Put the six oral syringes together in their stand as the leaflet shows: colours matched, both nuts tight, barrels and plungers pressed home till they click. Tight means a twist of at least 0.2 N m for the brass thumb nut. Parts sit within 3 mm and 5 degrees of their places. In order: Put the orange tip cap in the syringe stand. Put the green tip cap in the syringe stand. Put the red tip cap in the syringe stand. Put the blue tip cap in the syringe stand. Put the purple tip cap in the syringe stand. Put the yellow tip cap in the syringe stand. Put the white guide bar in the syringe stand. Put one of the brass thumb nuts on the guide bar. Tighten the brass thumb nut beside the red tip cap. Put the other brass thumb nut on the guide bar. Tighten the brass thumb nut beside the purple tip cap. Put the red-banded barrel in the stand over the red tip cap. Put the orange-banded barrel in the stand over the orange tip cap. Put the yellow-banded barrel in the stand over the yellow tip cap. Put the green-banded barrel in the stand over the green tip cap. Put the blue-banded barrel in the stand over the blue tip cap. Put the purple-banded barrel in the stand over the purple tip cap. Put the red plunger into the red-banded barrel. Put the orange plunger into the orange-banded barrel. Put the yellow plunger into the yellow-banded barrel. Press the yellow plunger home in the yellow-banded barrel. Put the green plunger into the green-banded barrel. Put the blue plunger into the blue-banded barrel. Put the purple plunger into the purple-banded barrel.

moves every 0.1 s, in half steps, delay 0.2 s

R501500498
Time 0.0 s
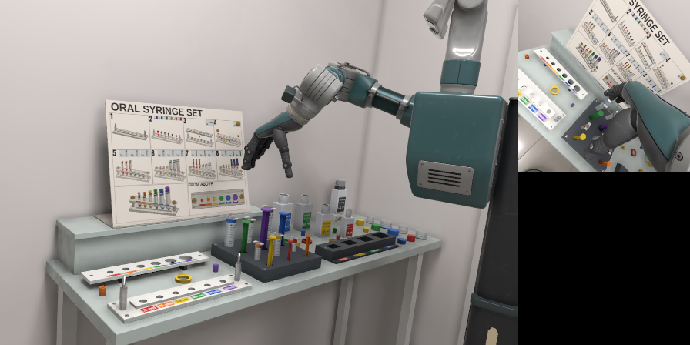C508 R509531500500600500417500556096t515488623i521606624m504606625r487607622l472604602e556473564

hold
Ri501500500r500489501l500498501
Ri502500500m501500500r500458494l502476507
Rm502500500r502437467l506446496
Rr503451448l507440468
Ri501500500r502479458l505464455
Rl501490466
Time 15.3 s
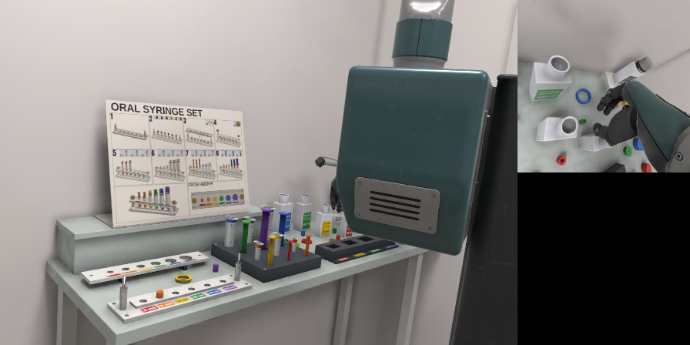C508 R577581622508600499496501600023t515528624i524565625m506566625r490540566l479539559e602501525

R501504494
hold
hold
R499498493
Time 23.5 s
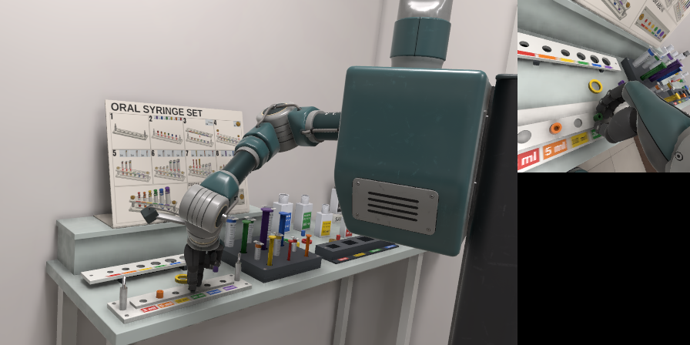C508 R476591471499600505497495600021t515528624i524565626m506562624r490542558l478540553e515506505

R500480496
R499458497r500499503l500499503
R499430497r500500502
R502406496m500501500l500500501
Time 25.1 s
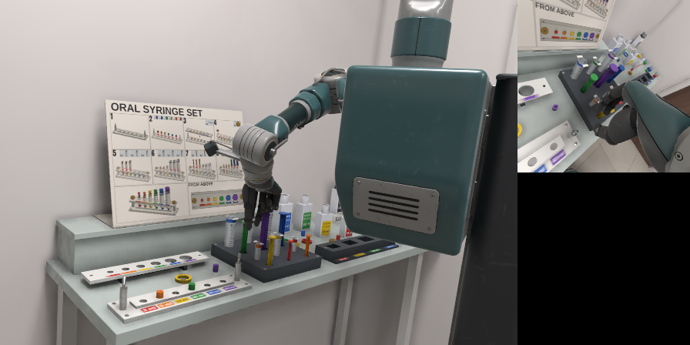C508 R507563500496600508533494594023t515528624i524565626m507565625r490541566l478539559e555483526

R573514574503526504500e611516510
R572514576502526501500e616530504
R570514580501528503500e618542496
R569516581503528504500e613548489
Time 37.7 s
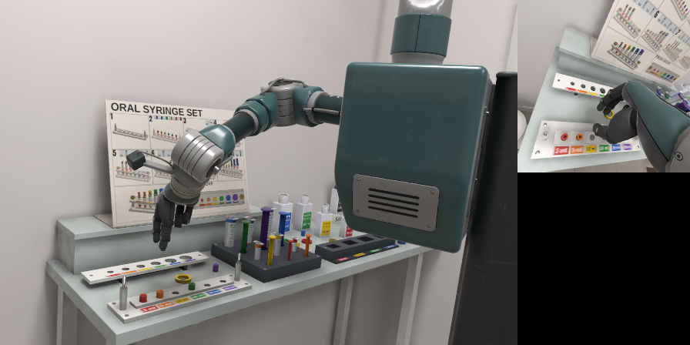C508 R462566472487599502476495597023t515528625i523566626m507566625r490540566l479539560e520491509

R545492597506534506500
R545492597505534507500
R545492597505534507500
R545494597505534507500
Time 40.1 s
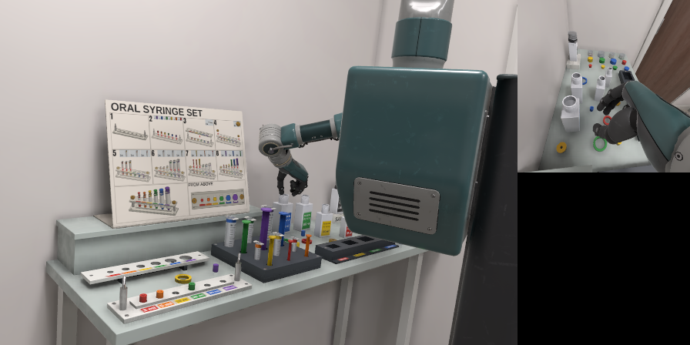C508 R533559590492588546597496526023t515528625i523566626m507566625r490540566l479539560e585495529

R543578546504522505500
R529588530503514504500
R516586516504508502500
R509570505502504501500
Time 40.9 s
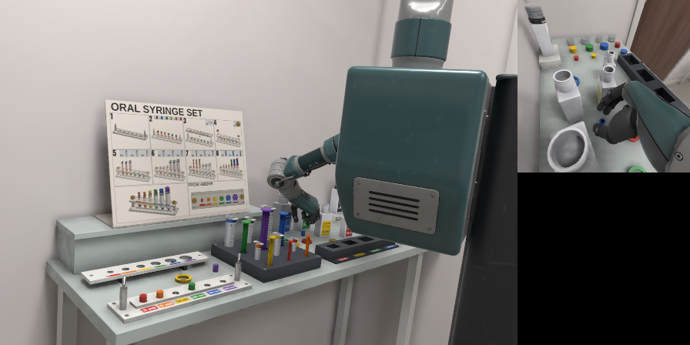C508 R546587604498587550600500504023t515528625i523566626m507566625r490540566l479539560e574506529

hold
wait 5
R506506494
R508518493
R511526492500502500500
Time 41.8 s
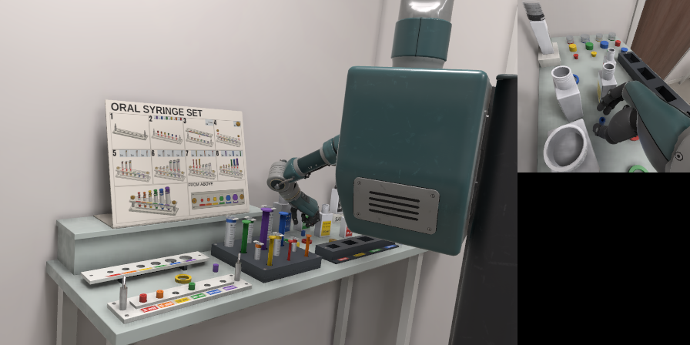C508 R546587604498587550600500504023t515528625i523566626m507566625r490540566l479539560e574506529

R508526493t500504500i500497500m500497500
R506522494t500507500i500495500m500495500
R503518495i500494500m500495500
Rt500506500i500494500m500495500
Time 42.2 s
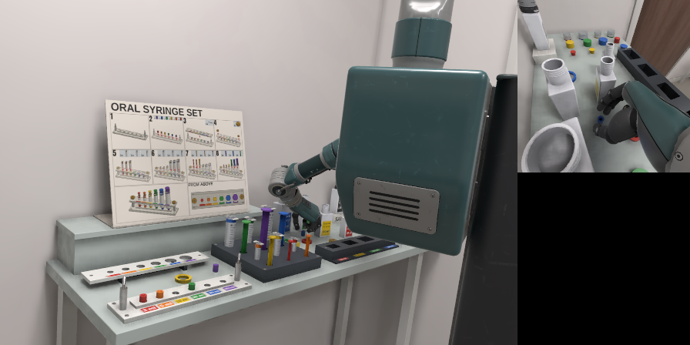C508 R548593603498587550600500503020t515530625i524564626m507564625r490540566l479539560e573509529

Rt500506500i500494500m500495500
Rt500502500m500495500
Rt500503499i500497499m499499500
Rt500508497i499496498m499498498l500500499
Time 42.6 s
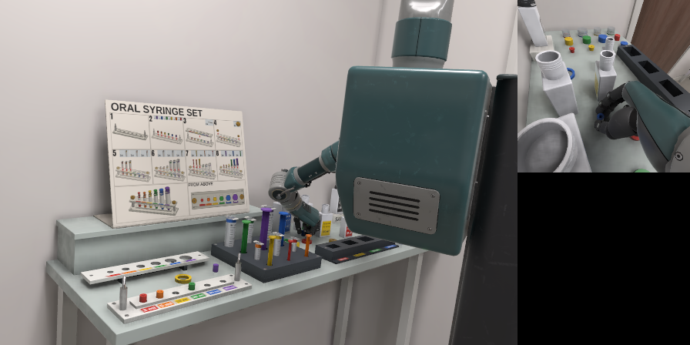C508 R548595603498587550600500503009t515535625i524558626m507559626r490540566l479539560e573510529

R499496497t501513496i499495498m499497498r500500497l501500498
R500480496t501514496i499494498m500495498l501500497
R502454496t501511497r500500497
R502422496t501507498i499495498m500495498r500500497l501500497e526460503
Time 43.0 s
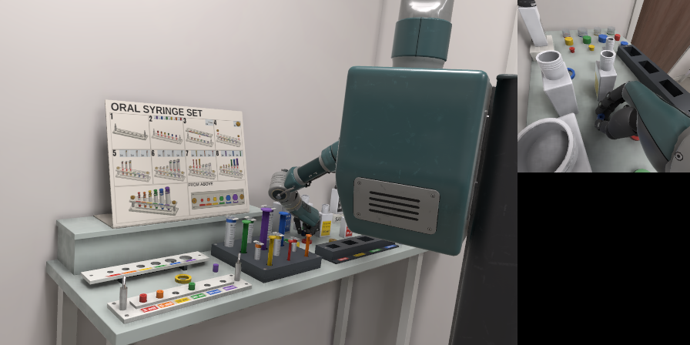C508 R548593603498587550600500503005t515538624i524557626m506558625r490540563l479539558e574509529

R501400494r500500497
R499394481r500500497l500501498
R495400463498500499500t501509497r500500497l500500498
R486420433496500500500t501511496i498494498m500494497l500501498
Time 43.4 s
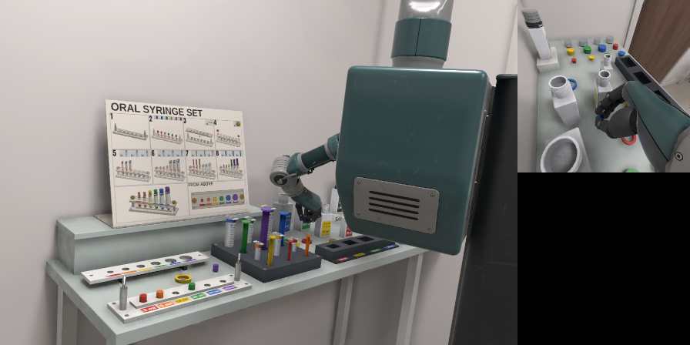C508 R548575602498587550600500503005t515538625i524557625m506558625r490540560l479539554e582500529

R480444407494500499500r500501498l500501498
R477466392494500499500
R477482387493500501500r499501499l500501499
R478494386491500500500r499501499
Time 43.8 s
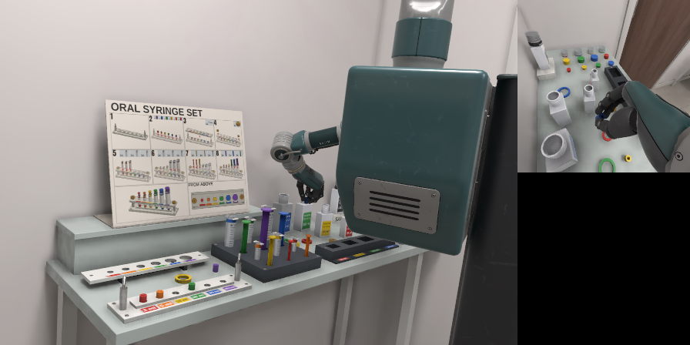C508 R545562588498588547600500504005t515538624i524557625m506558625r491541558l479540552e590496528

R477498385491502500500e496496500
R475500384492502498500e487492502
R472500384492500498500r500501499l500501499
R469502385491500500500
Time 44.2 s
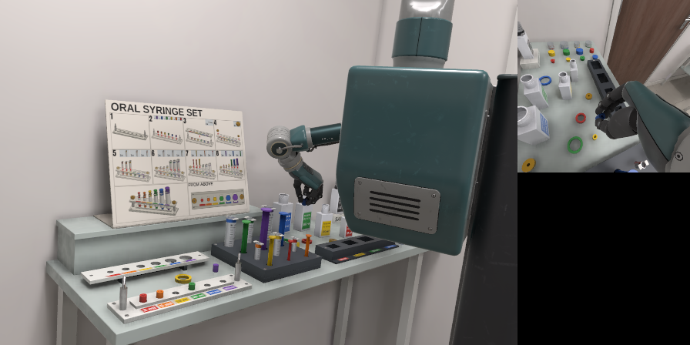C508 R540561564498590543600500503005t515538624i524557625m506558625r490542557l478541552e591495528

R467502386491500500500
R461502388491500500500e444486506
R456502389489502499500e431472505
R448500392489502499500e417468502
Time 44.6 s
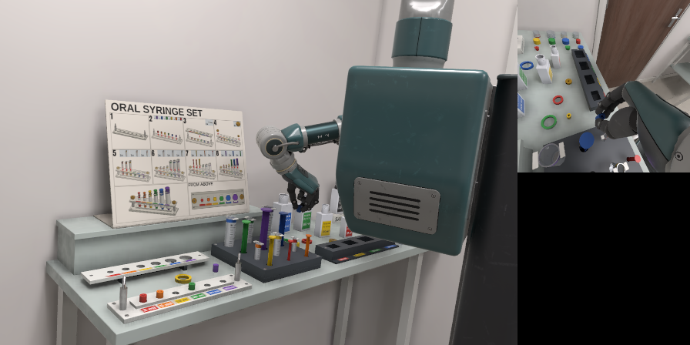C508 R533561538498593538600500504005t515538624i524557625m506558625r490542556l478542551e583494529

R443502396489500499500e404468496
R438500400490500501500e401476489
R435500403490502501500e399486484
R427500405488502500500e395476475
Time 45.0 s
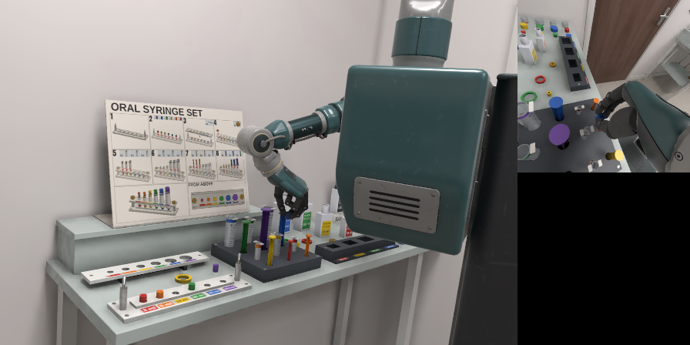C508 R521561517499595532600500504005t515538624i524557625m506558625r490542556l478542551e564487528

R421502411489500499500e393478466
R415502417491500500500
R414506419490500501500
R417518423488500500500
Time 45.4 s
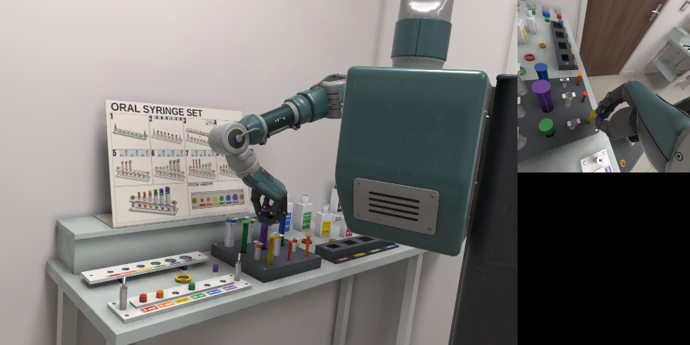C508 R507561500499596527600500503005t515538624i524557625m506558625r490542556l478542551e541484521

R421534427491500500500
R430556437493500501500
R441574445493500501500
R459584462
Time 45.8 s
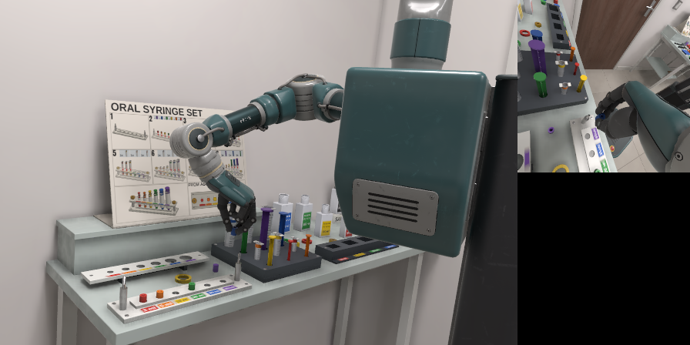C508 R488568483500598520600499503005t515538624i524557625m506558625r490542556l478542551e523491512

R478584477
R491566491
R497542496
R499518497499498502500
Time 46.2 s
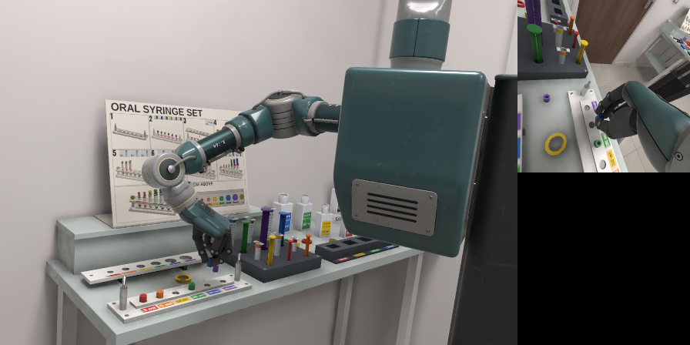C508 R482585478500598518600499503005t515538624i524557625m506558625r490542556l478542551e515502506

Rt500507498i499495499m500495498r500501500
hold
hold
R502504496499500497500l500500501
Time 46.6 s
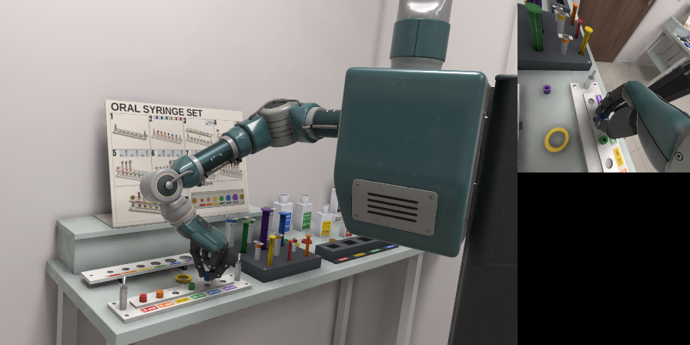C508 R482588478500598517600500504005t515537624i524557626m507558625r490543556l478542551e515503505

R504510497498500495500
R504512497499500493500
R501510498
R501510498
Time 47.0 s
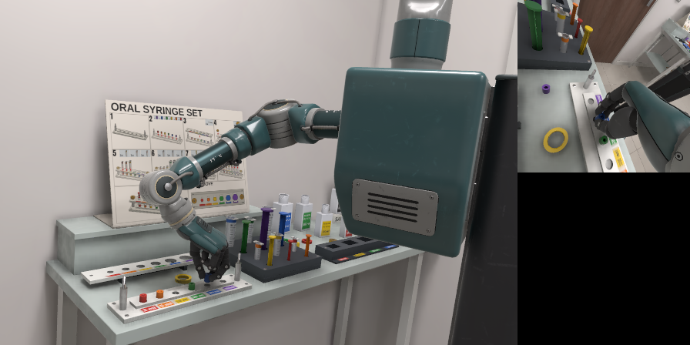C508 R482589477503599517600497504005t515537625i524557626m507558625r490543556l478542551e515505504

R501510498
hold
hold
hold
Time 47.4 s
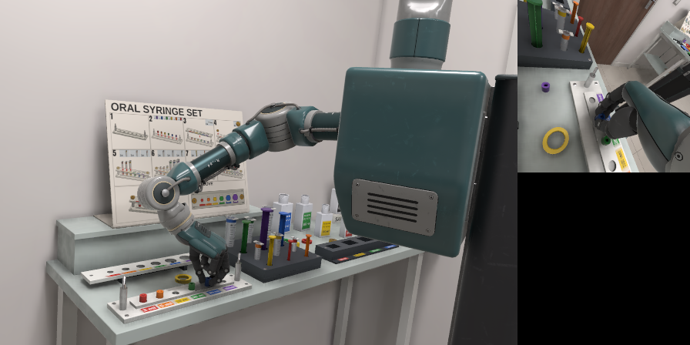C508 R482591478503599517600496504005t515537625i524557626m507558625r490543556l478542551e514506504

Rt500504499i499498499m500498499
Rt500501500i500499500m500499500
Rt500499500i500501500m500501500
Rt500499500i500502500m500502500
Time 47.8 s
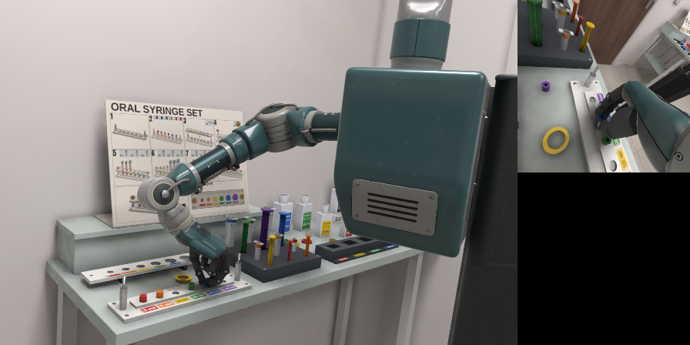C508 R482591478503599517600496504007t515536625i524557626m507558625r490543556l478542551e514506504

Rt500498500i500503500m500503500
Rt500497500i500503500m500503500
Rt500494500i500507500m500506500r500498503l501498502
Ri500505500m500504500r500499503l500499503
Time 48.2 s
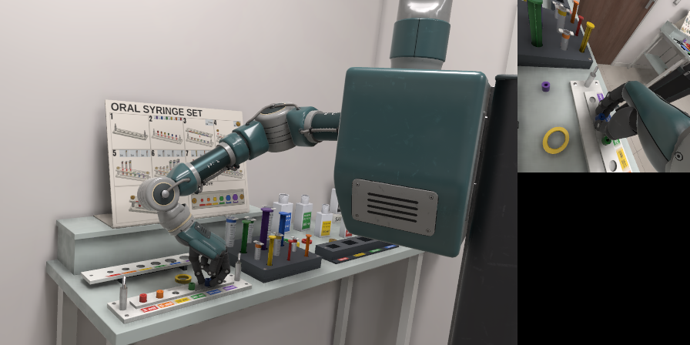C508 R482591478503599517600496504013t515533625i524561626m507562625r490543556l478542551e514506504

Rr500498506l501498505
Rr500499504l500499503
Rr500500504
Rr500500502l500500502
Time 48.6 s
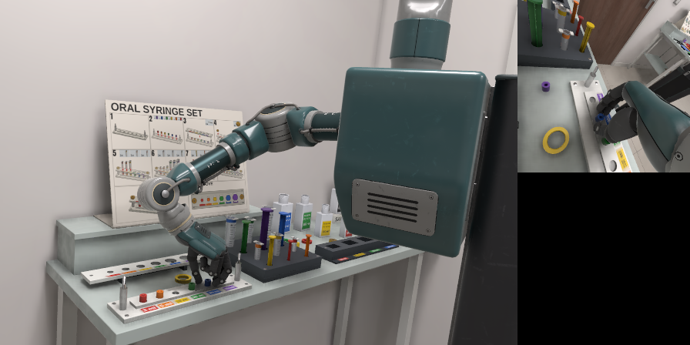C508 R482591478503599517600496504021t515529625i524565626m507565625r490541562l478539556e514506504

R501490498r500500502
R501476498r500500502e503482504
R504466518500496500500t500499500i500501500m499501500r500500502l501500502e511474513
R507470549501488503500r500499501e523472524
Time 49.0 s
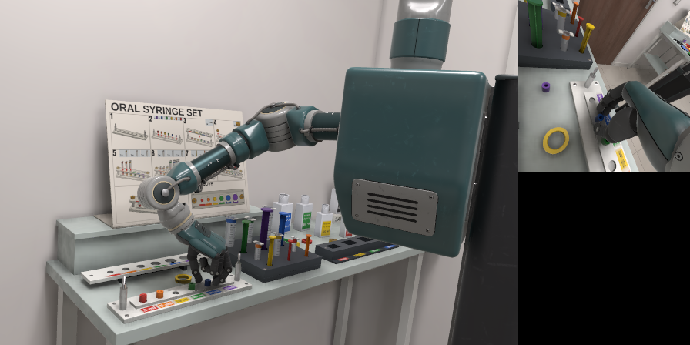C508 R482589478503599517600496504021t515529625i524565626m507565625r490541565l478539558e514504504

R510476578501480503500e535472533
R509480592500476504500e542472536
R509488592500476504500e541478534
R508496584503478504500
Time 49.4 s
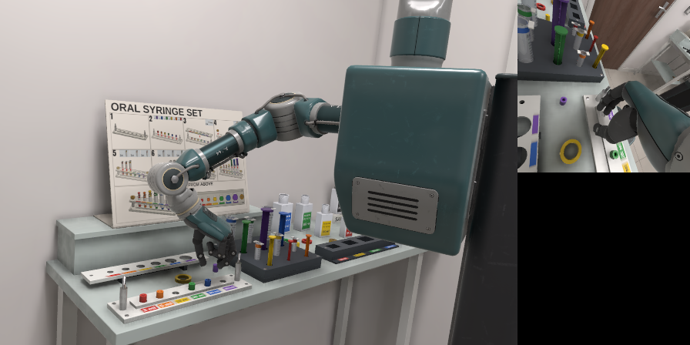C508 R484584493499599516599498516023t515528625i524566626m506566625r490540566l479539560e521498511

R507510563503482504500
R503522531502490501500
R501522510
R500512500
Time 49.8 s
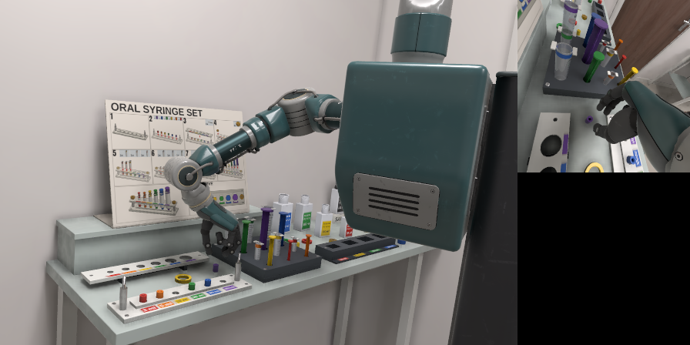C508 R485585506495599516596500528023t515528625i524566626m506566625r490540566l479539560e527497515

hold
R502498496
hold
R500506500
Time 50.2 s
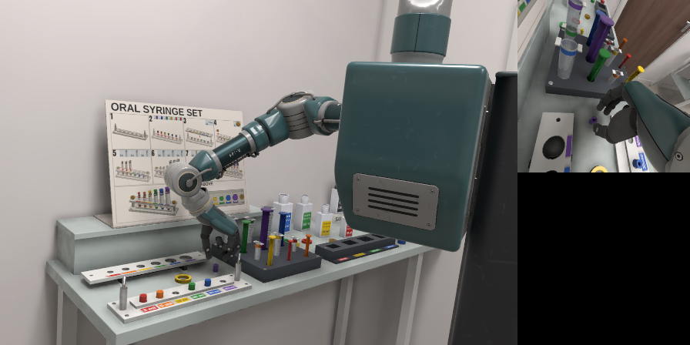C508 R485587507495598517596500528023t515528625i524566626m506566625r490540566l479539560e527498515

R501522503499498502500
R500534504t500507500i500493500m500495500
R501532503
R501522498t500507499i500492499m500495499
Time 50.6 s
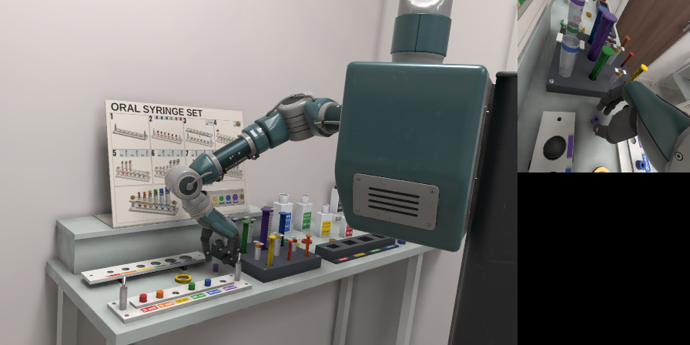C508 R485591508494599516596501529020t515529625i524564626m506565626r490540566l479539560e526500515

R500510496t500507499i500492499m500495499
Rm500495500
Rt501500500i499499500m500501501
Rt501504498i499498499m500500499
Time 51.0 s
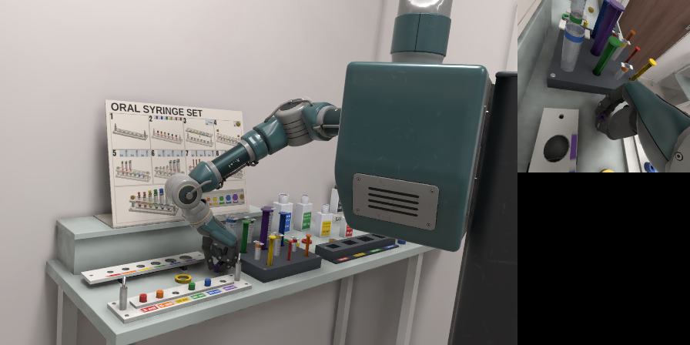C508 R484594508494599516596501529006t514536625i525555626m506559625r490540566l479539560e526502514

Rt501509497i499496498m500497498r500500497l500500498
R501488498t501510497i499495498m500496498
R501468498t501507498i499496499m500497499r500500497l501500497
R504444489500502500500t501506498r500500497
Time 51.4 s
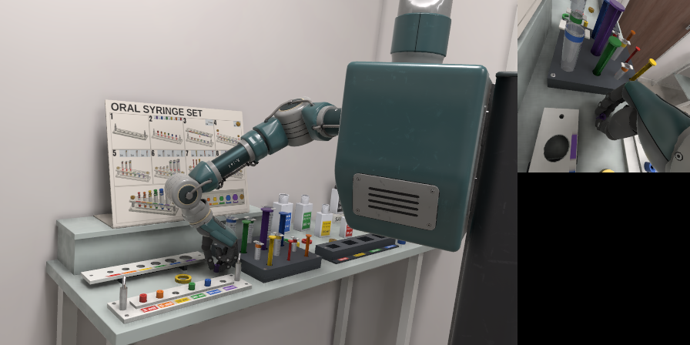C508 R484593508494599516596501529005t515538624i524555625m506559625r490540563l479539558e526502514

R507426470498508499500i499496498r500500497l501501498
R515430444496518500500r500500497l500500498
R522454414492528498500t501508498m500496498r500500497l500500498
R522490405490530497500t501509497i499495498l500500498
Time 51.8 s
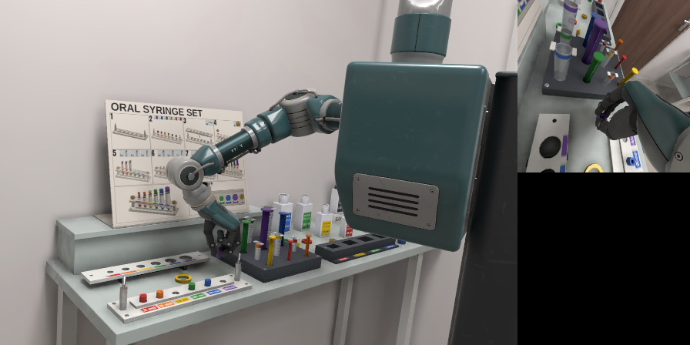C508 R487579500496599514598501521005t515537624i524555625m506559625r490540560l479540555e528495516

R519524415490526497500m500495498r500501498l500501498
R514544441492520498500l500501498
R508546473r500501499
R502534492r499501499l500501499
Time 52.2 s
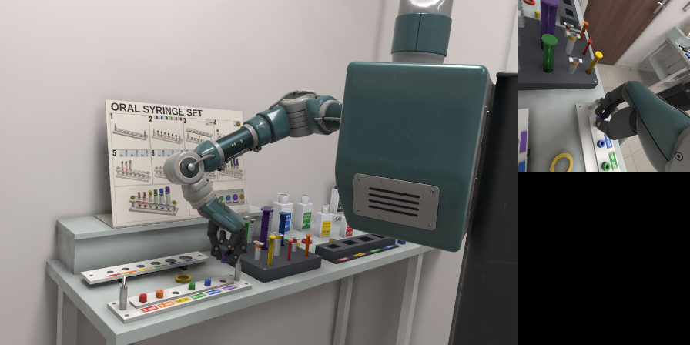C508 R490584485499600509600500504005t515538624i524555625m506559625r490541558l479541552e526499514

hold
hold
Rr500501499
hold
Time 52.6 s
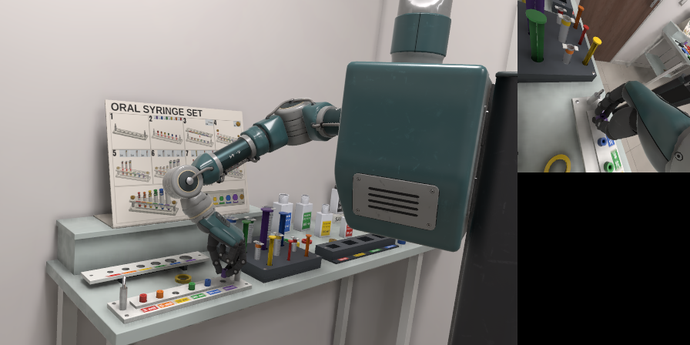C508 R490588485499600509600500504005t515538624i524555625m506559625r490542556l478542551e525502514

R501502498
R500510500e495500497
R499514502
R498510499
R501508498
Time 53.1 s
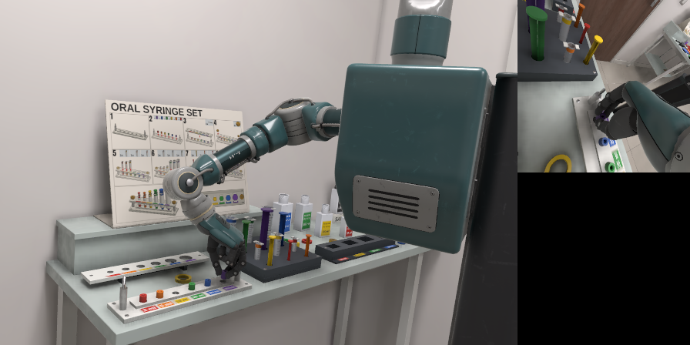C508 R490589485499600509600500504005t515538624i524555625m506559625r490542556l478542551e525502513

R501510498
R501508498
hold
hold
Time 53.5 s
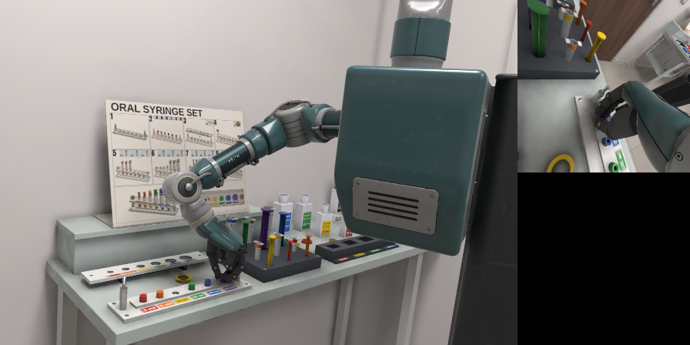C508 R490591485499600509600500504005t515538624i524555625m506559625r490542556l478542551e524503513

hold
Rt501504499i499498500m500497499
Rt501500500i500499500m500499500
Rt500499500i500501500m500501500
Rt500499500i500501500m500502500
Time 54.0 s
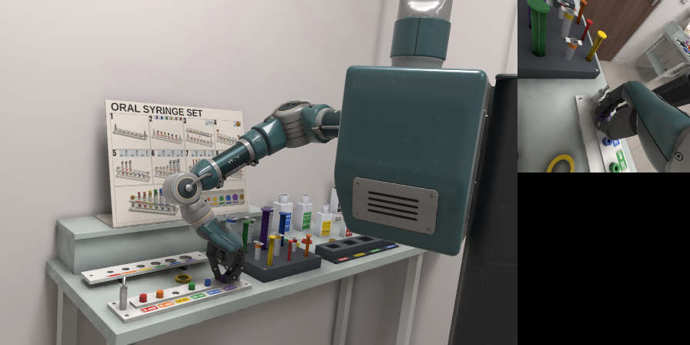C508 R490591485499600509600500504006t515536624i525556626m506559625r490542556l478542551e524503513

Rt500498500i500503500m500503500
Rt500498500i500503500m500503500
Rt500495500i500507500m500505500r500500503l500499501
Rt500495500m500503500r500499504l501497503
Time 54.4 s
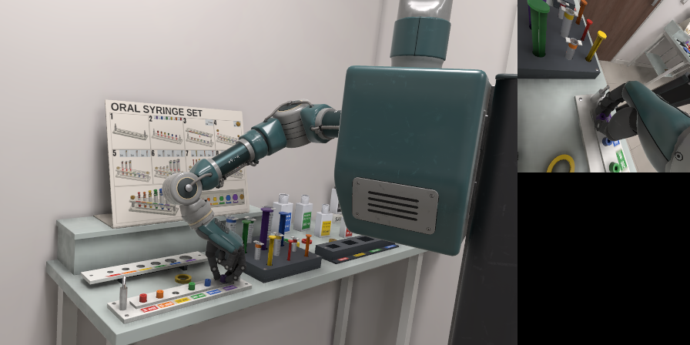C508 R490591485499600509600500504012t515534624i525559625m506563625r490542556l478542551e524503513

Rt500496500i499504500m500501500r500497504l501498505
Rr500499505
R501488498t500499500r500500504
R502468496r500501503l500500502
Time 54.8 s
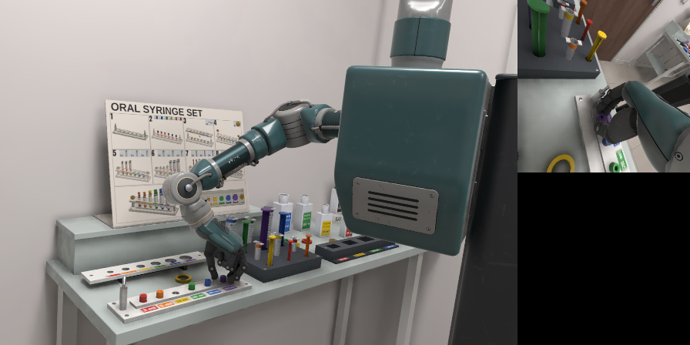C508 R490591485499600509600500504020t515530624i524564625m506565625r490540562l479539556e524503513

R502440496r500500502
R503414499r500500502l500500502
R516404513499492497500t500498500i500501500m500501500l500500502
R540412535499480497500
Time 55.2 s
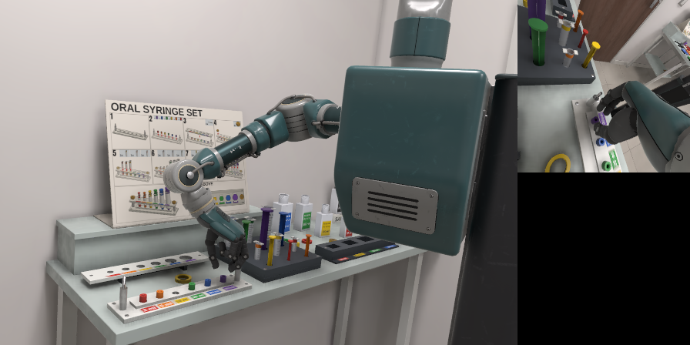C508 R491577486499600509600501504021t515529624i524564625m506565625r490540565l479539559e527497515

R563434555498470499500i500501500
R576456569498466499500
R580474575499462497500e595474534
R579484577499460497500
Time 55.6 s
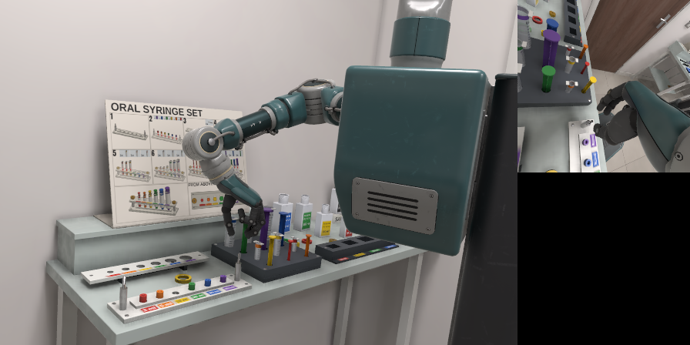C508 R502565497498600507597500523023t515528624i524565625m506566625r490540566l478539560e542488523

R575486580499460497500
R569486586499462497500
R564488592499462497500
R559488596499462497500e613506502
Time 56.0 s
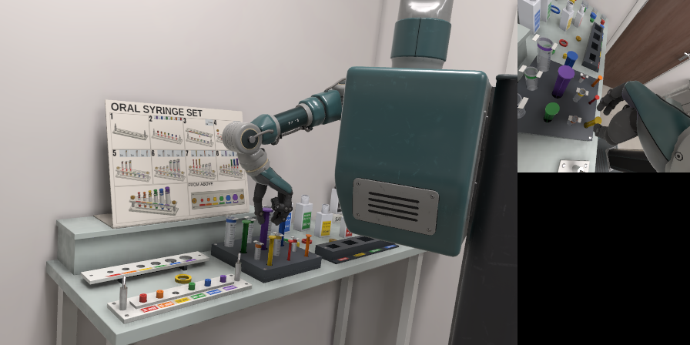C508 R519562517498600504585500552023t515527624i524566625m506566625r490540566l478539560e566485528

R555488599499462497500e610508494
R549488602501462498500
R544490606501464498500
R539494608501464498500
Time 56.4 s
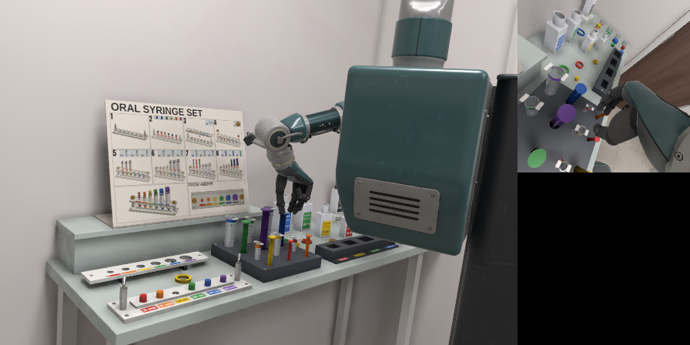C508 R530559538498600501568500573023t515527624i524566625m506566625r490540566l478539560e590488527

R537508607501466498500
R535526603501466498500
R531552590503472499500
R523578570503478499500
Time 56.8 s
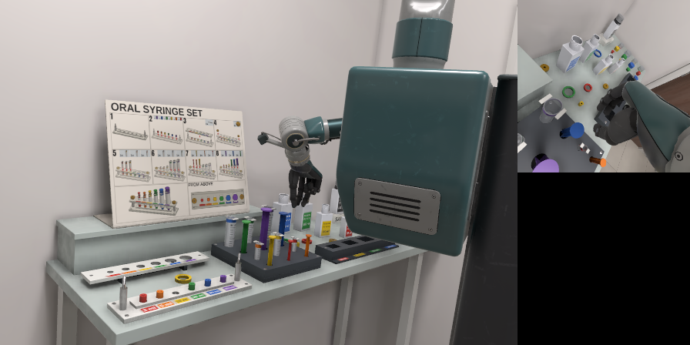C508 R537563560500600499548501588023t515527624i524566625m506566625r490540566l478539560e605494524

R515592547503484499500
R508594527502490501500
R505576512
R503552504
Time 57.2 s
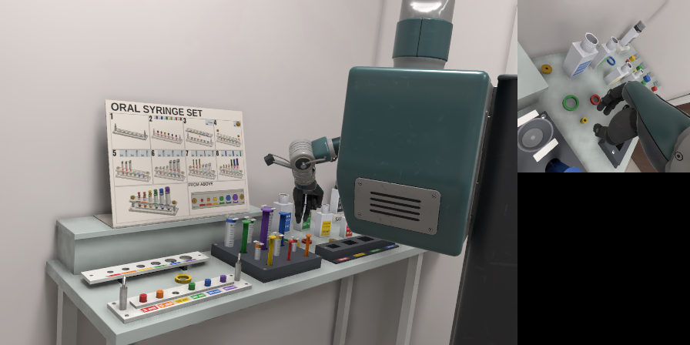C508 R540582569500600499539501592023t515527624i524566625m506566625r490540566l478539560e604496524

R501526498
Re500520500
R501500498
hold
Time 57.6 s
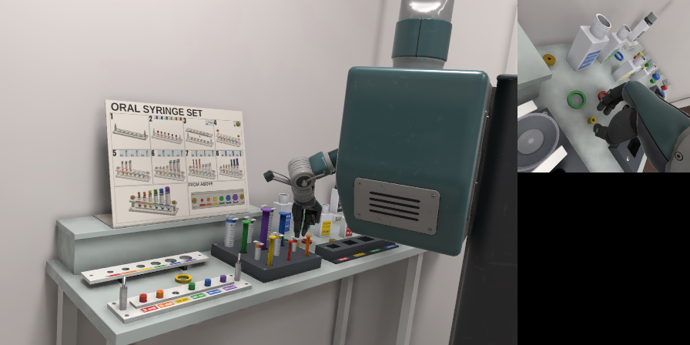C508 R541587570500600500539501592023t515527624i524566625m506566625r490540566l478539560e601497525

hold
hold
hold
R499500497
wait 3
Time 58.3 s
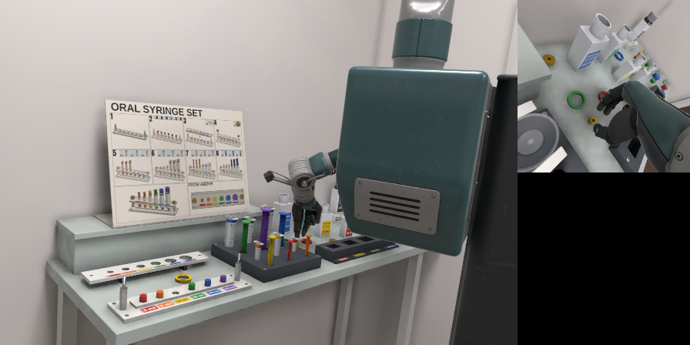C508 R540587570500600500539500592023t515527624i524566625m506566625r490540566l478539560e601497525

R500514496501500498500
R500528496t500502500i500497500m500498500
R500532496t500505500i500495500m500496500
R502526496i500495500m500496500
